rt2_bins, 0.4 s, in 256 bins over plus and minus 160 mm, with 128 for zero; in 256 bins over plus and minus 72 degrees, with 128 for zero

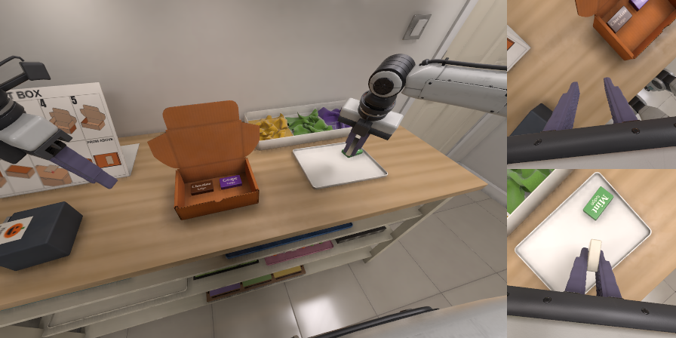R 531 -421 952, 25 -21 -95, -77 -63 -6, 13. L 484 252 1025, 14 -22 -97, -56 -82 10, 44. Base. Camera 149 -18 1326, 69 -15 -71, -22 -98 0

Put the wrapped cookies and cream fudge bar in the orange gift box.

0 122 247 136 131 124 179 255 128 128 128 128 128 128 167 128 128 128
